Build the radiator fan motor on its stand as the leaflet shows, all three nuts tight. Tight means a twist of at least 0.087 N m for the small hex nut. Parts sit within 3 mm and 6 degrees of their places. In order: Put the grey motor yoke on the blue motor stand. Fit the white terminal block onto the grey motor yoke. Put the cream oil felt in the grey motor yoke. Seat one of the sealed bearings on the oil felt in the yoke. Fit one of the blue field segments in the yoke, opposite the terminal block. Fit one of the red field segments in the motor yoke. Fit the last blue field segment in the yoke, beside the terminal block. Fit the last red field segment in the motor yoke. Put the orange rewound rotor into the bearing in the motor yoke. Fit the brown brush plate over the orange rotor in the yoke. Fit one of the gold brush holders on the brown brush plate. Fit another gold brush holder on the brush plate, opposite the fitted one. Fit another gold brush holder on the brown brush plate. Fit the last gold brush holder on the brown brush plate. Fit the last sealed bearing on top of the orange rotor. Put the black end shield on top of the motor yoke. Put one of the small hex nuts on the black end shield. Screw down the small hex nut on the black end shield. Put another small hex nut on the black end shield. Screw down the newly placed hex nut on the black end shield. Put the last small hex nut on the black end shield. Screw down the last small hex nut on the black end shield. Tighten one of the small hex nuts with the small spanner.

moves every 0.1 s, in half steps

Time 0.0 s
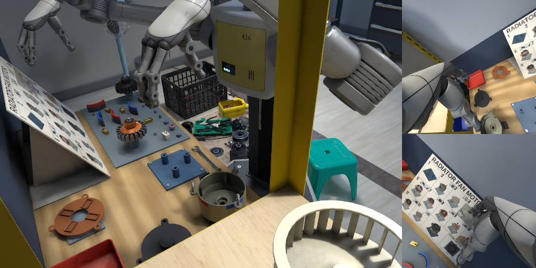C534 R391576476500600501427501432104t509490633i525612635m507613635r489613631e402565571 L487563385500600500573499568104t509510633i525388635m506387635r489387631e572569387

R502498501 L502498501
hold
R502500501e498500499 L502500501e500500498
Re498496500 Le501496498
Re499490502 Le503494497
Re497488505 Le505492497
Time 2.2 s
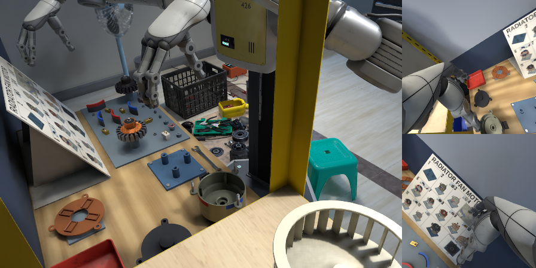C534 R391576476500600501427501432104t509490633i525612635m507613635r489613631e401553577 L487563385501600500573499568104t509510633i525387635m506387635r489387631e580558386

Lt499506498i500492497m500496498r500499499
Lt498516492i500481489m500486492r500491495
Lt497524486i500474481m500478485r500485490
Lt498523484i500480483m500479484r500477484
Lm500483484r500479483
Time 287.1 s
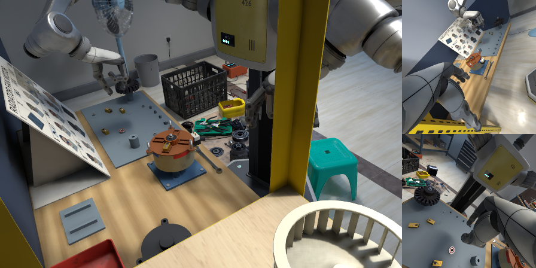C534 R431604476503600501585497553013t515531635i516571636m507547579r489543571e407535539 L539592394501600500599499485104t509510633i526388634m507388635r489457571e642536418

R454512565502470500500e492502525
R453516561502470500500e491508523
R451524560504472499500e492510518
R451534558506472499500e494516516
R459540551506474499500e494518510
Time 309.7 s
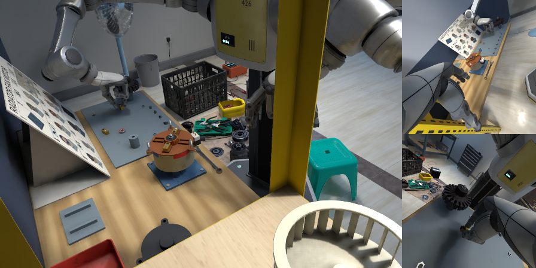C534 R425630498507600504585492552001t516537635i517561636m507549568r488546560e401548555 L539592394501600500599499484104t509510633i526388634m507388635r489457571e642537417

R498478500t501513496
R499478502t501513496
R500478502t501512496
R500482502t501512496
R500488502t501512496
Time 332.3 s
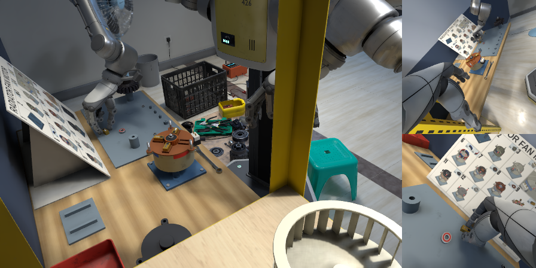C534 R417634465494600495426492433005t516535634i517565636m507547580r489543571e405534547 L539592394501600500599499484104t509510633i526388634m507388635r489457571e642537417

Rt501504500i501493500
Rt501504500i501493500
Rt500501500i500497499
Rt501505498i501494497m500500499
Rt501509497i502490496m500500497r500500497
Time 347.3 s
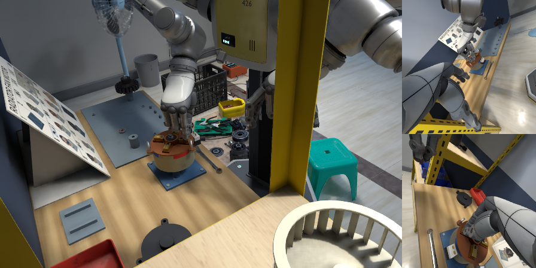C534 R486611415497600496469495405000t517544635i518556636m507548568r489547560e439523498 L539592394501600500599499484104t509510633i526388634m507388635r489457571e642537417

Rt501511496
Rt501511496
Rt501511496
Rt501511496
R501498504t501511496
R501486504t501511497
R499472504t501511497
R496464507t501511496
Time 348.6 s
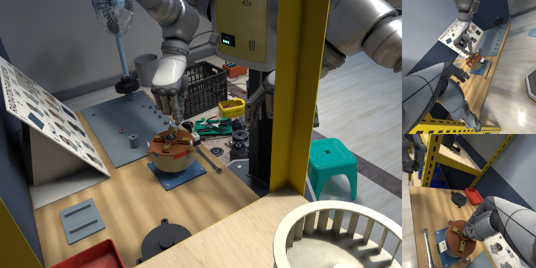C534 R482601418498600497466497406000t518544634i519556636m507548568r489547560e436518504 L539592394501600500599499484104t509510633i526388634m507388635r489457571e642537417

Rt501511497
Rt501511497
Rt501511496
Rt500506498i500497499
Rt497487502i498516503m500500503r500499501
Rt495472503i497541502m500499507r500498505
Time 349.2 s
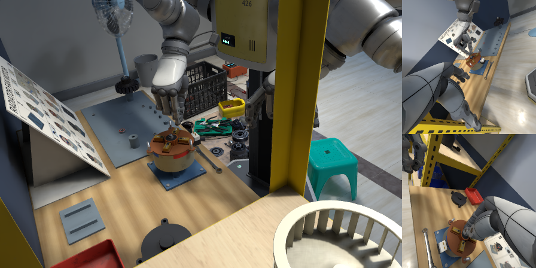C534 R482602418498600498466497406000t517543635i518559636m507548568r489547560e437518504 L539592394501600500599499485104t509510633i526388634m507388635r489457571e642537417

Rt492454500i498546500m500499509r500499507
Rt494462498i500540496m500499508r500498509
Rt496473496m500500506r500498507
Rt498486497
Ri500503499
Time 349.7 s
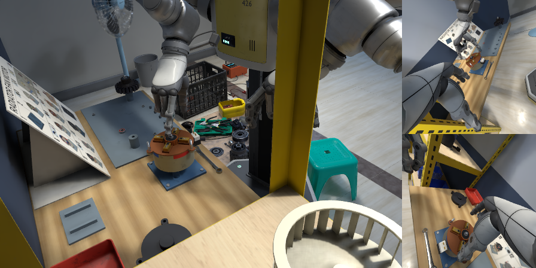C534 R482602418498600498466497406070t509493634i517611635m507547580r489543571e436518504 L539592394501600500599499484104t509510633i526388634m507388635r489457571e642537417

hold
hold
R485498514t500502500i499495501e492496510
R468498529500502498500t501505500i500491501
R460498537500504498500t502508501i500489501
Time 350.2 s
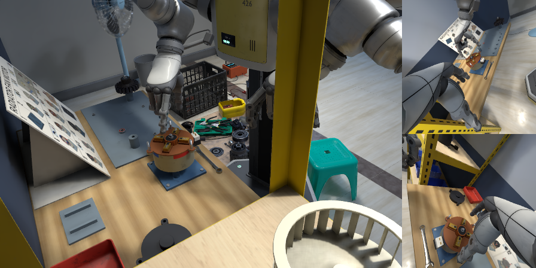C534 R477601421499600498465497407066t509494634i516605635m507547580r489543571e434517507 L540593394501600500599499484104t509510633i526388634m507388635r489457571e642537417

R459498541502504500500t502510500i500489500
R457500542502504500500t502510500i500490498
R453502545502504500500t502511498i500489495
R452502547502504500500t502510494i500490491
R451500549502504500500t503510491i500490490
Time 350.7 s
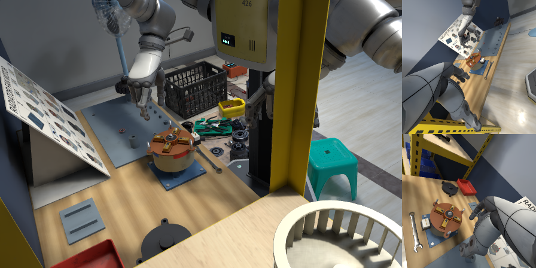C534 R465602433499600499461498408040t513511630i517587628m507547580r489543571e425516519 L539593394501600500599499485104t509510633i526388634m507388635r489457571e642537417

R449500550502506500500t502510490i500491493e473494550
R447502552t502510494i501490497
R444506555502504501500t502510497i500496499
R442514558i500496500
R440520558502502500500t499497502i500498499m500500499r500500499
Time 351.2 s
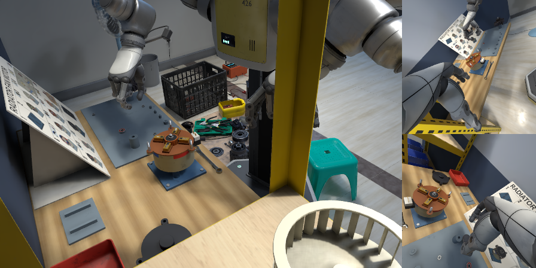C534 R449605447499600500458499409021t515525622i517577623m507547580r489543571e416516535 L539592394501600500599499485104t509510633i526388634m507388635r489457571e642537417

R440526558502504500500t499493502i500499500m499500500r501500500
R444530555t499496499i500499500m499500500
R453532551500502500500t501502499m500500501e481516548
R460536545502504500500
R466536535t501506499r499500500
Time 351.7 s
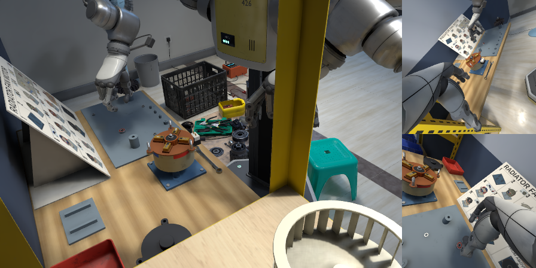C534 R435614460500600501455501411023t515522623i517575623m507547580r490543571e410521550 L540592394501600500599499485104t509510633i526388634m507388635r489457571e642537417

R474538527t500503499i500498499m500500499
R481540521500502500500t500505499i501495499m500500497r500501498
R486548518t500502500i500500501m500499500r500501500
R489552515t500503500i500499500m500500501
R494552510t500500501i499503501r500499501
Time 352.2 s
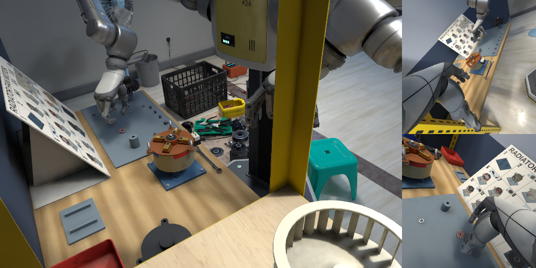C534 R431627465500600501454501411017t516527622i518573623m507547580r489544571e406529553 L539592394501600500599499485104t509510633i526388634m507388635r489457571e642537417

R498546507
R500528506t500499500
hold
hold
hold
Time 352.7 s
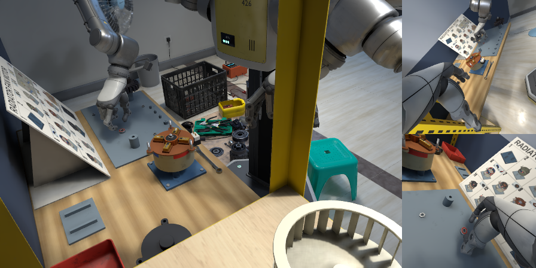C534 R431632465500600501454501411019t516526622i517575624m507547580r489543571e405534552 L540592394501600500599499484104t509510633i526388634m507388635r489457571e642537417

hold
R499502502
R499506502
R499508504
R499508504
R499510504
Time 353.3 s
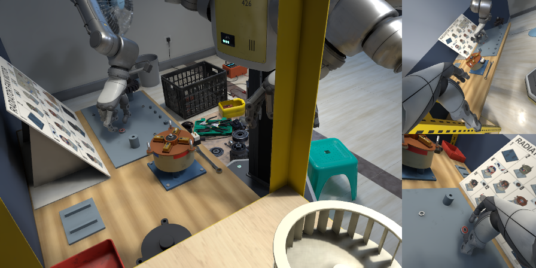C534 R430634465500600501454501411019t516526622i517575624m507547580r489543571e404535552 L539592394501600500599499484104t509510633i526388634m507388635r489457571e642537417

R500510502
R500508502
R501508504
R501508504
Re502498493
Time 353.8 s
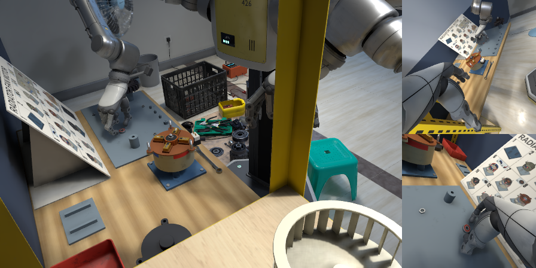C534 R430637466500600501454501411019t516526622i517575624m507547580r489543571e404537551 L539593394501600500599499485104t509510633i526388634m507388635r489457571e642537417

hold
hold
hold
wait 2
R500502502
hold
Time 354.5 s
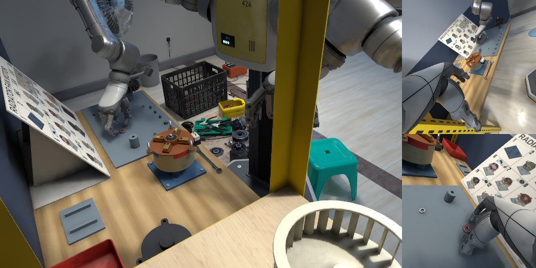C534 R430637466500600501454501411019t516526622i517575624m507547580r489543571e404537550 L539592394501600500599499484104t509510633i526388634m507388635r489457571e642538417

R499502504
hold
R500500502
R500500502
R500502502
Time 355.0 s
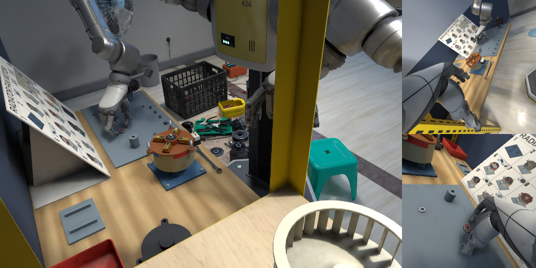C534 R430638466500600501454501411019t516526622i517575624m507547580r489543571e404537550 L539593394501600500599499484104t509510633i526388634m507388635r489457571e642538417

hold
R501502504
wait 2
Rt500502500i500498500
Rt501505500i501495500
R500500502
Rt501505500i501495500
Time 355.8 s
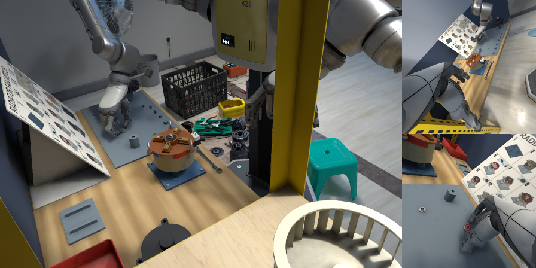C534 R430638466500600501454501411013t516530622i518571623m507547580r489543571e404537550 L539593394501600500599499485104t509510633i526388634m507388635r489457571e642538417

Rt501504500i500496500
Rt501504500i500496500
Rt501504500i500496500
Rt500501500i500496500
Rt500502499i500498499
Rt500504498i501496498m500500497r500500497
R501502504
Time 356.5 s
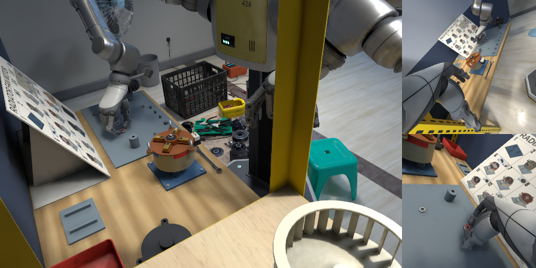C534 R430638466500600501454501411007t517534622i518568623m507547579r489543571e404537550 L539593394501600500599499485104t509510633i526388634m507388635r489457571e642538417

Rt500505499m500500496r500500497
Ri500496499m500500497r500500497
Rm500500497r500500497
Rt500504499m500500497r500500497
Rt500504499m500500497r500501497
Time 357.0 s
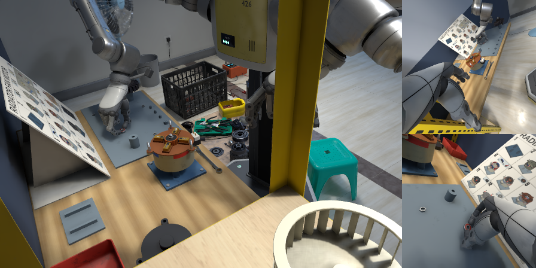C534 R430638466500600501454501411006t517535622i518568623m507547574r489543565e404537550 L539592394501600500599499484104t509510633i526388634m507388635r489457571e642538417

hold
Rt500504499m500500497r500501498
hold
Rt500504499m500501498r500501499
hold
hold
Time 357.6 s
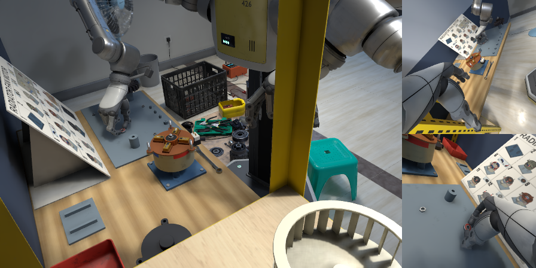C534 R430638466500600501454501411007t517535622i518568623m507548570r489545562e404537550 L539592394501600500599499484104t509510633i526388634m507388635r489457571e642538417

R499494502
R499488502
R500486502
R502484501t500504499r500501499
R500482502t500503499i501497499
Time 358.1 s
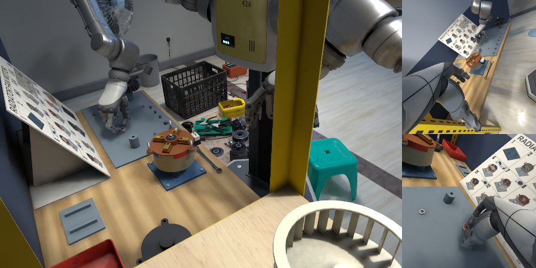C534 R430635466500600501454501411005t517536621i518566623m507548570r489546562e404536551 L539592394501600500599499484104t509510633i526388634m507388635r489457571e642538417

R500482502t500503499
R500484502t500503500i501496499
R501484504
R501484504t500504499
R501486504
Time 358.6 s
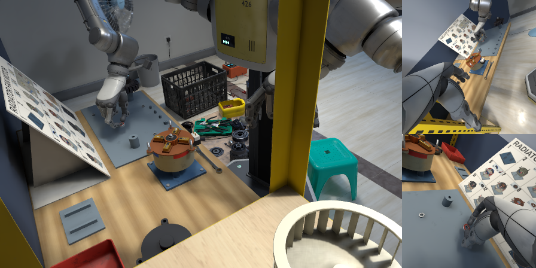C534 R430631466500600501454501411005t517536622i519566623m507548570r489546561e405533552 L539592394501600500599499485104t509510633i526388634m507388635r489457571e642538417

hold
R500496502
hold
hold
R502484501
R504468499
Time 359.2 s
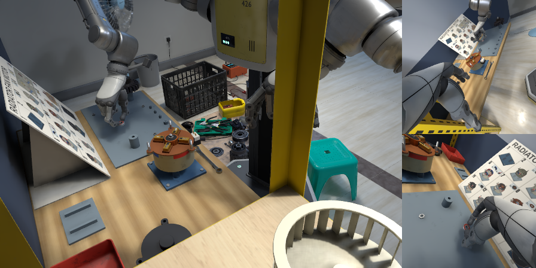C534 R431629466500600501454501411005t517536622i519566623m507548570r489546561e405531553 L539593394501600500599499484104t509510633i526388634m507388635r489457571e642538417

R505460497
R507458496
R509456494e510470498
R513456493e511470495
R514460490e510476491
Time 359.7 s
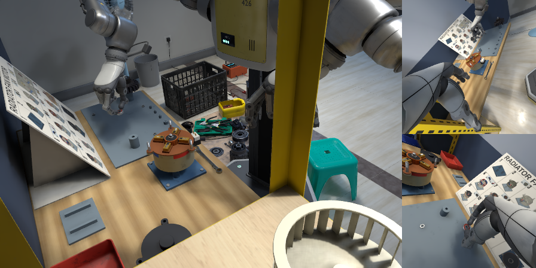C534 R433618463500600501454501411005t517536622i519566623m507548570r489546561e408524554 L539592394501600500599499484104t509510633i526388634m507388635r489457571e642537417

R515464486
R516470484
R520474483
R525476477499500502500
R528478472
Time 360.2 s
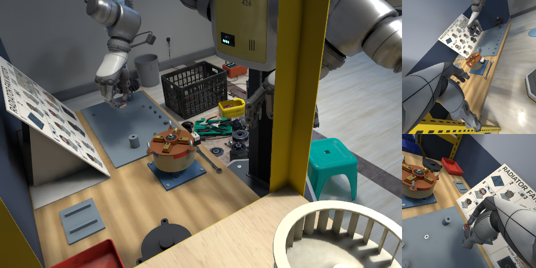C534 R438610458499600501454500411005t517536622i519566623m507548570r489546561e411519549 L539593394501600500599499484104t509510633i526388634m507388635r489457571e642537417

R532480469499500502500
R537482466499500502500
R538484464499500502500
R541484459499500502500e527488444
R541484457497500503500e531488441
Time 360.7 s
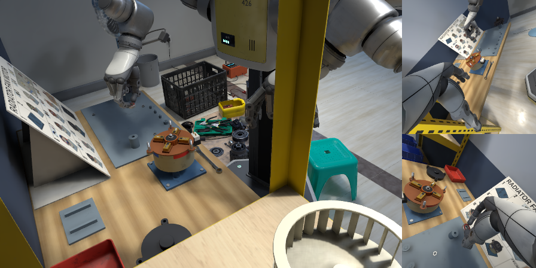C534 R448605447497600500454499411005t517536622i519566623m507548570r489546561e416516536 L539593394501600500599499484104t509510633i526388634m507388635r489457571e642537417

R541488457497500503500
R541490457499498502500
R539494457499500502500
R540494461499500502500
R539496466
